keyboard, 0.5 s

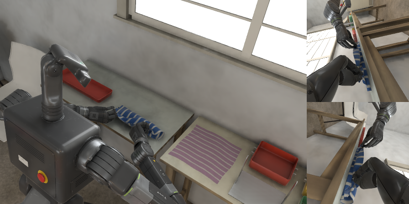R 27 942 909, 51 42 75, -78 -14 61, 0, tips 15 41 124, 23 49 125, 3 48 126, -13 47 122, -28 49 109. L -137 942 1010, 56 42 71, -82 17 55, 0, tips 14 -42 125, 22 -51 126, 4 -51 126, -12 -47 122, -28 -49 109. Base. Camera 1757, 4 64 77, 100 -7 0

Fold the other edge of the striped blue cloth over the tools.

R> d2 s2 thumb -1 -11 4 index 1 11 4 middle -1 10 2 ring 0 6 0 little -2 6 2 L> a2 f1 thumb -2 14 6 index 1 -12 5 middle -1 -9 2 ring -1 -4 0 little -1 -6 1
